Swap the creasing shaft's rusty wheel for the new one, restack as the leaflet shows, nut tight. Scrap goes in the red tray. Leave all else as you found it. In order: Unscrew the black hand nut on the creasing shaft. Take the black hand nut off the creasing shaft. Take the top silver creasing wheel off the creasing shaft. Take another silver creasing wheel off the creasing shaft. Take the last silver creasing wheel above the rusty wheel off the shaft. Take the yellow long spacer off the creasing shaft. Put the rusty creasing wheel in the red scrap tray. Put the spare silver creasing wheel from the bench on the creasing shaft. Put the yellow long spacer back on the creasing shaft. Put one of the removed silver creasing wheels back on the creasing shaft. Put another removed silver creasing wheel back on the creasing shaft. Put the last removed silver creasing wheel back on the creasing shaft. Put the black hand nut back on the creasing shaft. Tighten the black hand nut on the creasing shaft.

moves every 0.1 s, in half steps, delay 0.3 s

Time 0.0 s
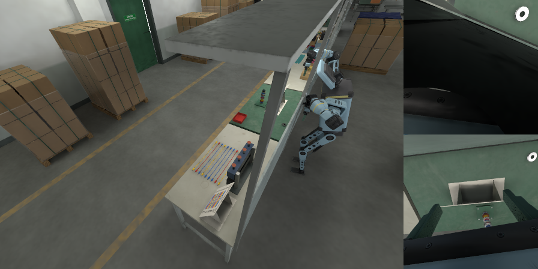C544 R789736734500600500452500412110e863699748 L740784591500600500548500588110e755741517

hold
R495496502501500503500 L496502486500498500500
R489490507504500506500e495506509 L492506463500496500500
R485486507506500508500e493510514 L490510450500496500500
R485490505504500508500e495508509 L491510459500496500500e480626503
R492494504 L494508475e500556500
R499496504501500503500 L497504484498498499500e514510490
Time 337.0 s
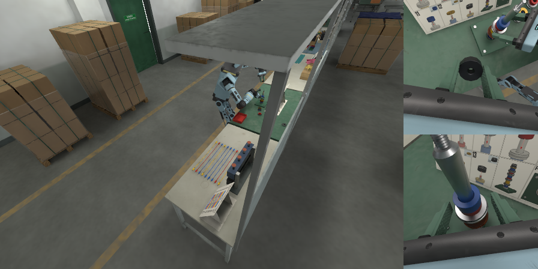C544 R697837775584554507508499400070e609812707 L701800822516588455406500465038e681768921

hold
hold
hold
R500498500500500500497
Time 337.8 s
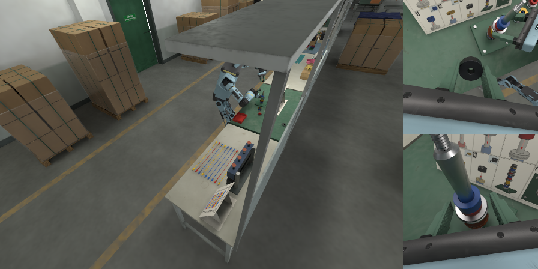C544 R697837775584554507509500400067e612806705 L701800822516588454406499465038e681768921

hold
R499500502500500500460
R499500502500500500460
R500500500500500500460
R502500501500500500490
R500500500500500500490
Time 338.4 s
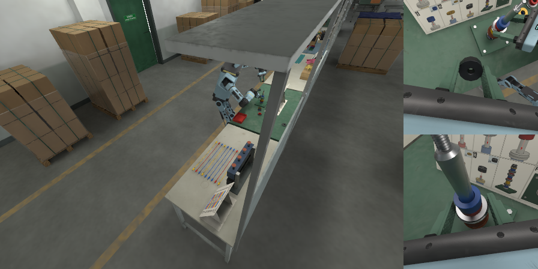C544 R697837775584554507509500400056e612806705 L701800822516588454406500465038e681768921

R500500500500500500490
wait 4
R500496500
R500492500
R502484501
R500478500
R502472501
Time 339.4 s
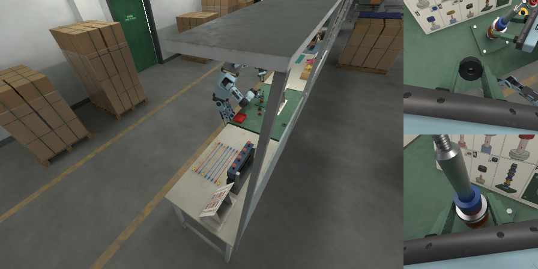C544 R697837775583555507509500400056e612806705 L701800822516588455406499465038e681768921

R502472501
R501470503
R499470502
R502470501
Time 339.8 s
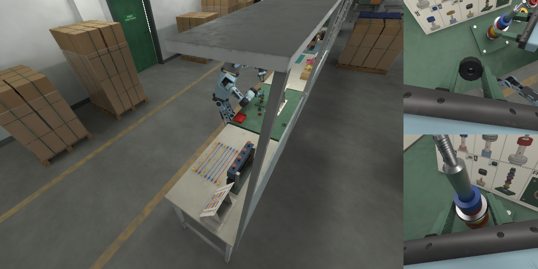C544 R697833775583555507509500400056e613803704 L701800822516588454406500465038e681768921

R502470501
R501470503
R500470500
R500470500
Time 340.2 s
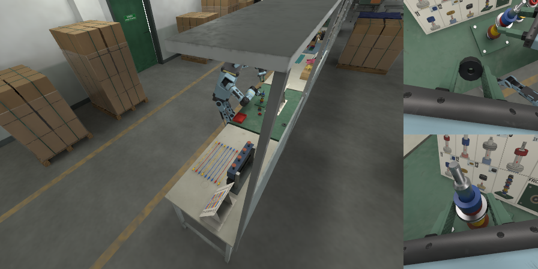C544 R697827775583555507508500400056e615801703 L701800822516588454406500465038e681768921

R500472500
R499470502
R500470500
R500472500
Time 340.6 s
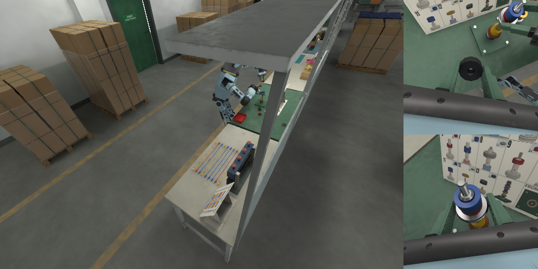C544 R697821775583555507509500400056e616798703 L701800822516588454406500465038e681768921

R501472498
R501470498
R500472500
R502472501
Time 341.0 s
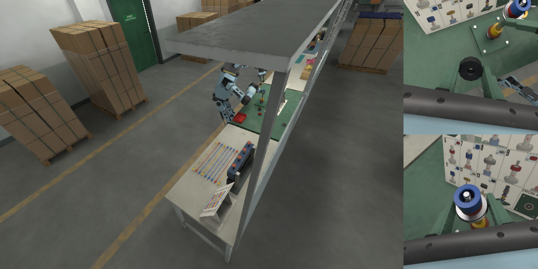C544 R697815775583555507509500400056e618795702 L701800822516588455406499465038e681768921

R502470501
R500472500
R498472499
R498472499
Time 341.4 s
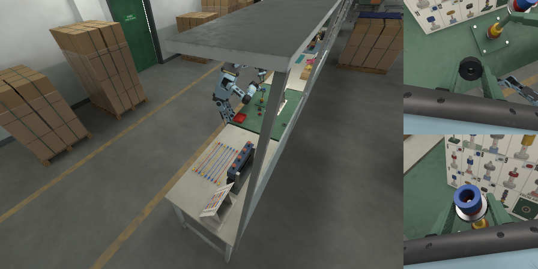C544 R697809775583555507509500400056e619792702 L701800822516588455406499465038e681768921

R496472499
R491470495
R485472488
R475480481
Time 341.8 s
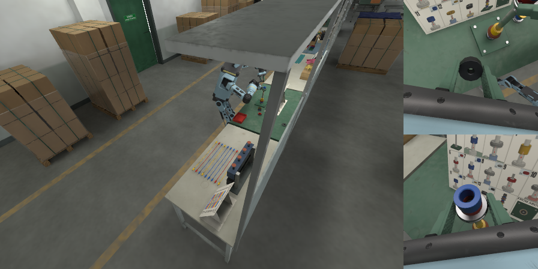C544 R697803775583555507509500400056e620788702 L701800822516588454406499465038e681768921

R465488473500502500500
R459494466
R454498462500504500500
R449506459
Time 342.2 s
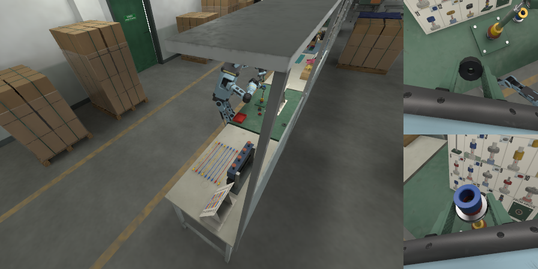C544 R693798772583555507509500400056e617786698 L701800822516587454406499465038e681768921

R447514458500504500500
R451524459500506500500
R467520473
hold
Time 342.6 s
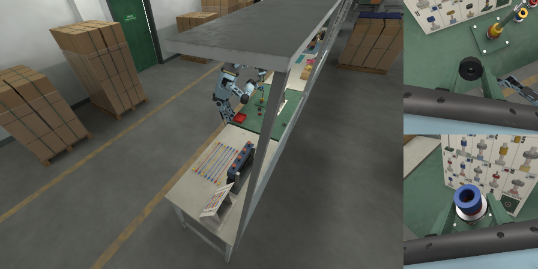C544 R682799763583555505506500400056e605786690 L701800822516587454406499465038e681768921

hold
hold
hold
hold
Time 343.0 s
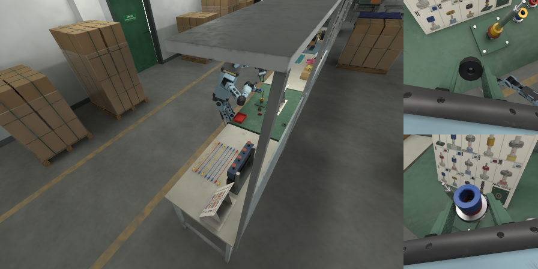C544 R677802759584555503504500400056e600786688 L701800822516588455406500465038e681768921

R498502499
R500504500
R500506500
R500504500
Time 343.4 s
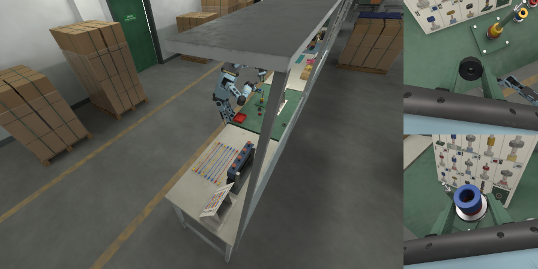C544 R677802759584555503504500400056e600786688 L701800822516588455406500465038e681768921

R500504500
R500504500
R500504500
R500504500
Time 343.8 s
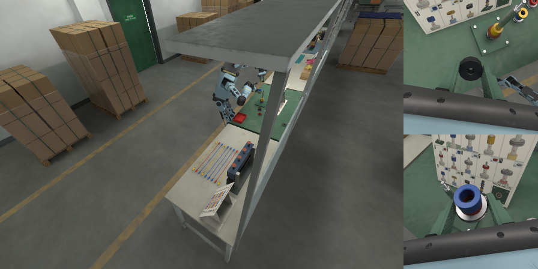C544 R677803759583555503504500400056e600787688 L701800822516588454406499465038e681768921

R498504499
R498504499
R498504499
R500504500
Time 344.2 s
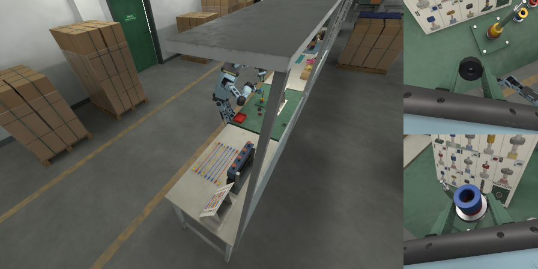C544 R677805759583555503504500400056e599788688 L701800822516588454406499465038e681768921

R500502500
hold
hold
R498502499501500498500
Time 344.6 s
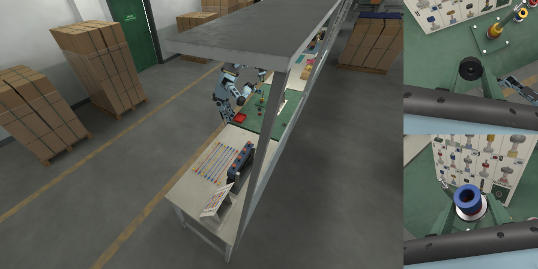C544 R677806759583555503504500400056e599788688 L701800822516588455406499465038e681768921

R498506499
R496512499
R494516498
R491524495
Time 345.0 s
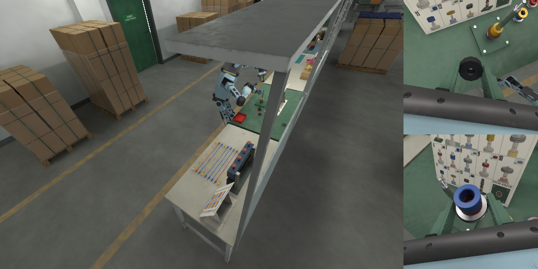C544 R677807759584554503504500400056e598789688 L701800822516588454406499465038e681768921

R489530494
R488536492500502500500
R486542491500504500500
R483546488500504500500
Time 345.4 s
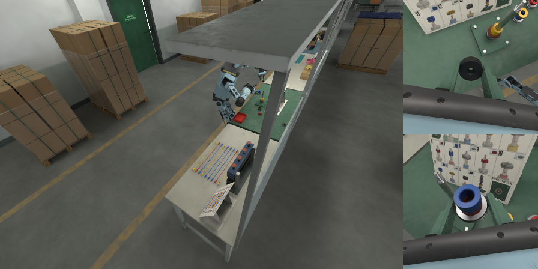C544 R675812758584554503504500400056e595791687 L701800822516588454406499465038e681768921

R479548486501504498500
R476552483501506498500
R474554482500508500500
R478554484500508500500
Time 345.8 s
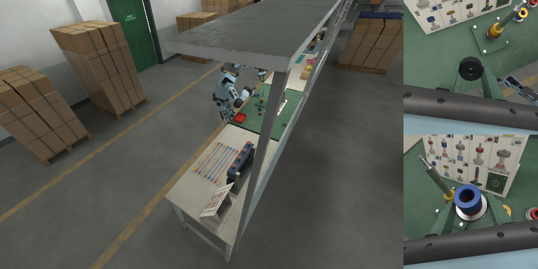C544 R672822755584554501501500400056e589795687 L701800822516588454406499465038e681768921

R480552484500506500500
R480554484500506500500
R480556484500508500500
R481556487
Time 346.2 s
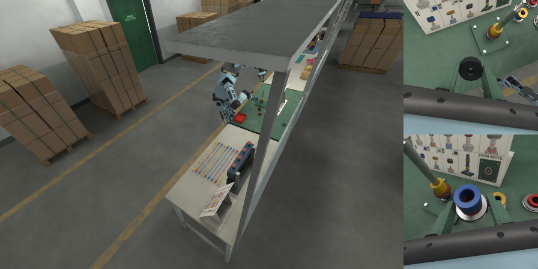C544 R667833752584554497496500400056e582800687 L701800822516588454406499465038e681768921

R483554488500506500500
R486550491
R491544495500504500500
R494538498
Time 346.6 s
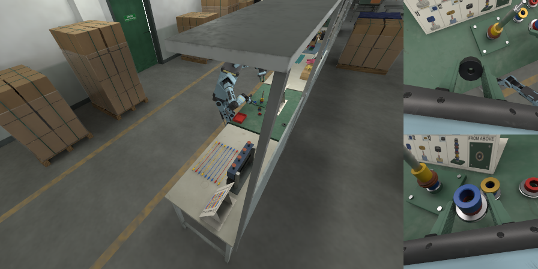C544 R663846748584554493491500400056e576803688 L701800822516588454406499465038e681768921

R496534499e502510505
R496528499e503506503
R498520499e501506504
R498514499
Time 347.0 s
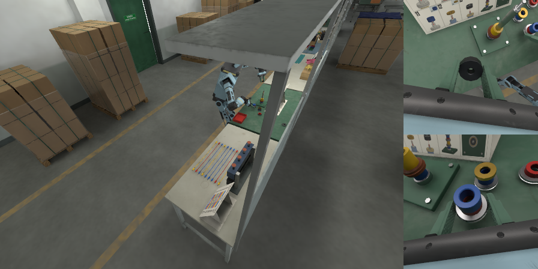C544 R662855748583554491489500401056e575807690 L701800822516588454406500465038e681768921

R498510499
hold
hold
hold
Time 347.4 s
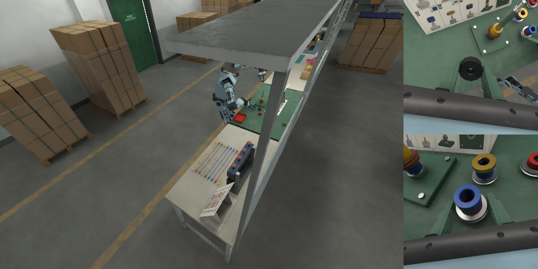C544 R662858747583554491489500401056e575808690 L701800822516588454406500465038e681768921

R500500500
R500502500
R500504500
R500504500
R500504500
R498504499
